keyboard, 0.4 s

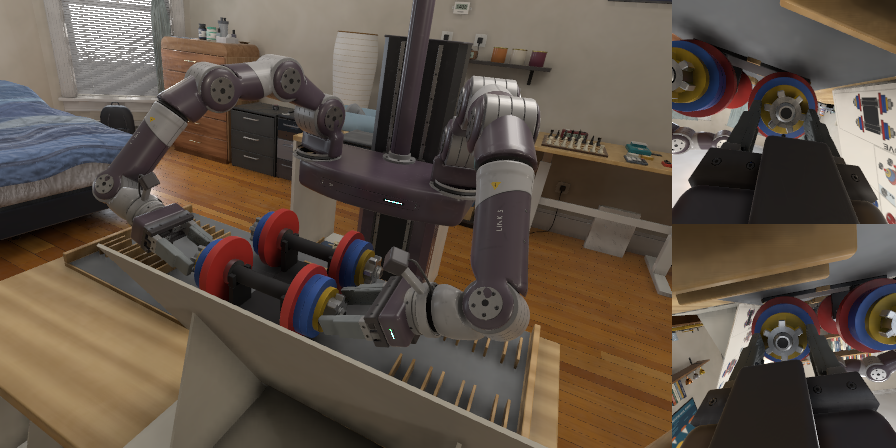R -208 377 617, 83 34 -45, 48 1 88, 58. L 40 369 486, -76 44 48, -46 14 -87, 59. Base. Camera 455, 4 43 90, 100 -9 0

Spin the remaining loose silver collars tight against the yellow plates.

R> a5 r15 s12 x1 L> a6 f14 s8 x1 B -1 0 0.0
